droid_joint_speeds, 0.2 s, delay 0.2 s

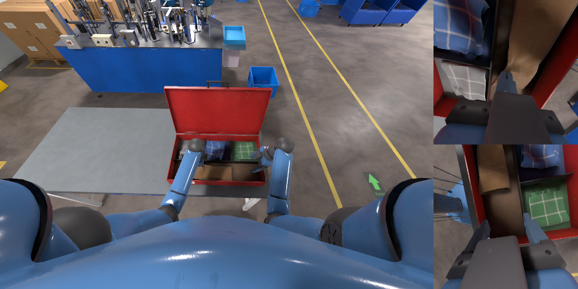R joints 12 1 110 26 -112 -92, 433 -200 937, 4 41 -91, 100 -3 3, 75. L joints -18 5 97 -1 -99 -73, 461 95 873, 5 0 -100, -100 2 -5, 2. Torso joints 759. Base. Head 0 58. Camera 99 0 1671, 53 0 -85, 0 -100 0

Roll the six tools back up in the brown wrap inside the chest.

[0.00, 0.00, 0.00, 0.00, 0.00, 0.00, 0.20, -0.02, -0.02, 0.12, 0.00, -0.10, 0.02, 1.00, 0.000, 0.000, 0.000, 0.00, 0.00, 0.00]
